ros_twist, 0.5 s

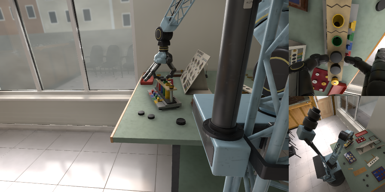R 637 352 140, -1 2 -100, -31 95 3, 42, tips 0 -34 158, 30 122 159, 0 31 160, -30 123 159. Base. Camera -404 337 441, 92 13 -38, 12 -99 -5

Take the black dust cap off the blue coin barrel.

twist: {linear: {x: 0.001, y: -0.001, z: -0.005}, angular: {x: 0.00, y: 0.00, z: 0.00}}
gripper: {position: 0.028}
thumb: {thumb_x: 0.000, thumb_y: 0.009, thumb_z: 0.000}
index: {index_x: 0.000, index_y: -0.001, index_z: 0.003}
middle: {middle_x: 0.000, middle_y: -0.017, middle_z: 0.000}
ring: {ring_x: 0.000, ring_y: 0.000, ring_z: 0.000}
cmd_vel: {linear: {x: 0.000, y: 0.000}, angular: {z: 0.000}}
